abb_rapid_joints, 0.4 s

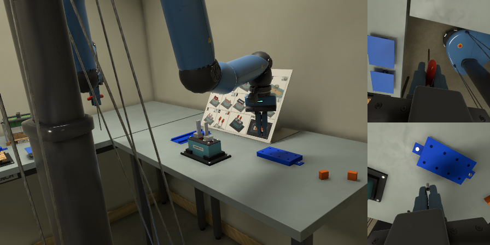R joints -5 5 88 0 -93 -20, 467 -182 905, 0 0 -100, 43 -90 0, 7. L joints 56 -6 118 0 -112 -65, 253 469 1004, 0 0 -100, -16 -99 0, 16. Torso joints 843. Base. Camera -410 -699 1238, 68 68 -27, 68 -72 -10
T_ROB_R: MoveAbsJ [-5.1,5.1,87.8,-0.3,-92.8,-20.4], vmax, fine, tool0;
T_ROB_R: g_MoveTo 6.9;
T_ROB_L: MoveAbsJ [55.7,-6.0,118.1,-0.1,-112.3,-64.6], vmax, fine, tool0;
T_ROB_L: g_MoveTo 15.6;
Set_torso [842.8];
Set_base [0.0,0.0,0.0];

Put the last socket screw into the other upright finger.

T_ROB_R: MoveAbsJ [-11.4,2.4,92.9,0.0,-95.1,-30.3], vmax, fine, tool0;
T_ROB_R: g_MoveTo 0.0;
T_ROB_L: g_MoveTo 8.7;
